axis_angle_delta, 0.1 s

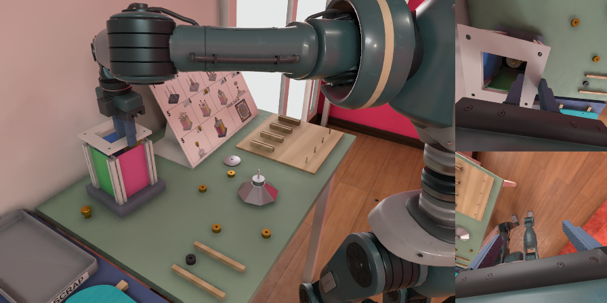R 357 -215 383, 0 0 -100, 0 -100 0, 110. L 273 625 184, 0 0 -100, -74 -67 -1, 27. Base. Camera -458 493 614, 82 -12 -55, -15 -99 0

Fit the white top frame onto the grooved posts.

left position: 0.0 0.0 -0.1; gripper: 1.0
base: 0.0 0.0 0.0
